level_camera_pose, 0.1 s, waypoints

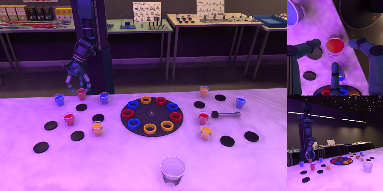R -349 594 1008, 0 100 0, 80 0 60, 67, tips 0 -42 152, 36 21 153, -37 21 153. Base. Camera 671, 0 54 84, 100 0 0
R413649502500600500580500560067t500500500i500500500m500500500 B500500500

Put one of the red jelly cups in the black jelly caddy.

R413655502500600499580500560054t500506500i494496500m506496500
